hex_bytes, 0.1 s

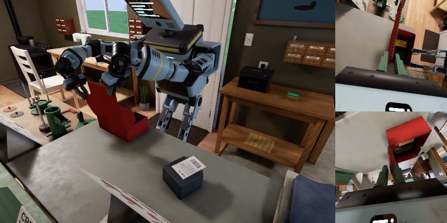R -437 435 944, 60 70 -38, 61 -11 78, 18. L -242 335 785, -36 85 38, 58 -11 80, 17. Base. Camera 1424, 1 48 88, 100 -2 0

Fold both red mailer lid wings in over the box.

7FC7FF824800800800D678047FD82C800800800D7C800800800
